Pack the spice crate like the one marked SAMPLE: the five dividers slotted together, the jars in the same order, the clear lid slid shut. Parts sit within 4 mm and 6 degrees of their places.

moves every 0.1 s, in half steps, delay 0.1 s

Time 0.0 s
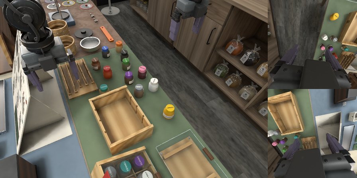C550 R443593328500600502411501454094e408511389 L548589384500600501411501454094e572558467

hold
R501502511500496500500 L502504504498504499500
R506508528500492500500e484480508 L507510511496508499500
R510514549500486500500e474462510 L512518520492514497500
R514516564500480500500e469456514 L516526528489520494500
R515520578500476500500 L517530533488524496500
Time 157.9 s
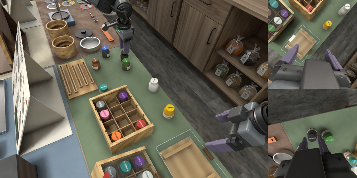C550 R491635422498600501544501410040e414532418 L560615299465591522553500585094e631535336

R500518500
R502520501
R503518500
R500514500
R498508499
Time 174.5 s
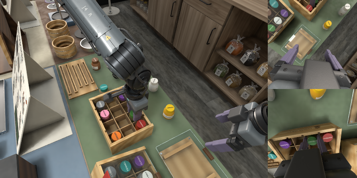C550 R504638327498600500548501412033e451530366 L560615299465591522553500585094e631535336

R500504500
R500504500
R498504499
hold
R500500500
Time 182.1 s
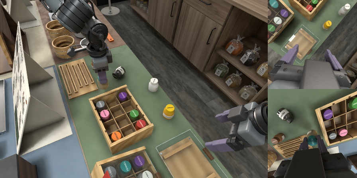C550 R471621360498600500527501404033e412518394 L560615299465591522553500585094e631534336

R509482485500536500500
R511492483500536500500
R509496485500536500500
R511496483500536500500
R508498483500536500500
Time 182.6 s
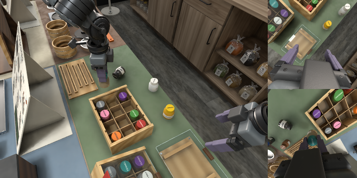C550 R473617356498600501497501400033e413519392 L560615299465591522553500585094e631534336

R508500483500536500500
R509500485500534500500
R511498483500534500500e511504486
R509498485500536500500
R509500485500536500500
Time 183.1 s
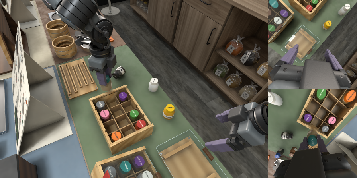C550 R475617351499600501460501408033e417522389 L560615299465591522553500585094e631534336

R509500485500536500500
R508500483500536500500
R508500483500534500500
R508500483500534500500
R508502483500536500500
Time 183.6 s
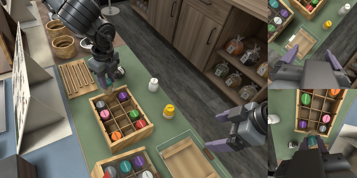C550 R476617347499600502434501425033e420524387 L560615299465591522553500585094e631534336

R511502483500536500500
R508502486500532500500
R506502489500526500500
R503508492499518502500
R501514496499510502500
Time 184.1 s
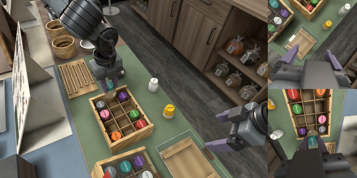C550 R478618343500600502413501450033e423527386 L560615299465591522553500585094e631534336

R501510498
hold
hold
hold
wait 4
R499502502500500497500
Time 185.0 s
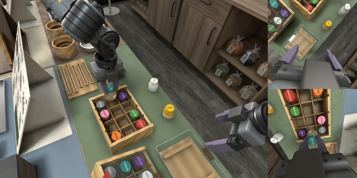C550 R478620343499600502412500452033e424528386 L560615299465591522553500585094e631534336

R500504503
R499506502
R500506500
R500506500
R500506500
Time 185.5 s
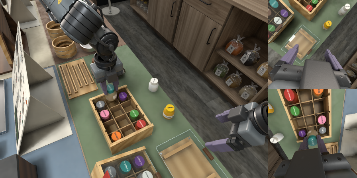C550 R478621343501600501412501452033e423528387 L560615299465591522553500585094e631534336

R500508500
R500510500
R500510500
R500510500
R500510500
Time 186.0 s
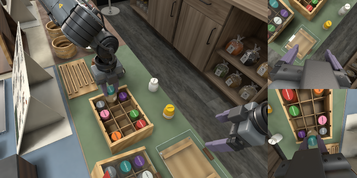C550 R478623344501600501412501452033e424529387 L560615299465591522553500585094e631534336

R500512500e505500494
R500512500
R500510500
R500510500
R500510500
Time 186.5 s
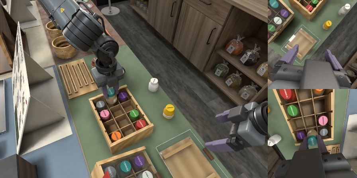C550 R478627344501600502412501452033e425529387 L560615299465591522553500585094e631535336

R500510500
R502510501
R502508501
R500506500
R498506499
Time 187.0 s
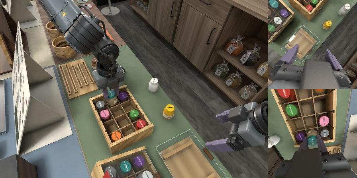C550 R478630344501600501412501452033e426531387 L560615299465591522553500585094e631535336

R498508499
R500508500
R499508502
R499510502
R497512500
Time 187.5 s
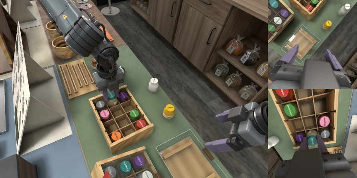C550 R478632344501600501412501452033e426531387 L560615299465591522553500585094e631535336

R500512500
R500510500
R500510500
R500510500
R502510501
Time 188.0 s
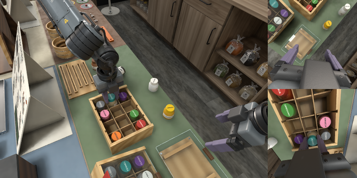C550 R478635344501600501412501453033e427532387 L560615299465591522553500585094e631535336

R502508501
R500508500
R500510500
R500510500
R500508500
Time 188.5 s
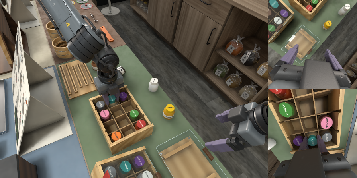C550 R478638344501600501412501452033e428534387 L560615299465591522553500585094e631535336

R500506500
R500504500
R498504499
R498504499
R500504500
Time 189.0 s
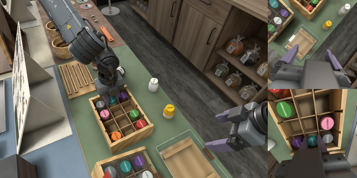C550 R478639344501600502412501452033e429534387 L560615299465591522553500585094e631535336

R500500500
hold
hold
hold
hold
hold
R500500500500500500515
R500500500500500500505
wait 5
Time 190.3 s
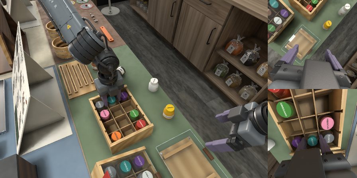C550 R478639344501600501412501452038e429534387 L560615299465591522553500585094e631535336

hold
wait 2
R500482500
R500462500
R500448503500496500500
R501446508498488499500
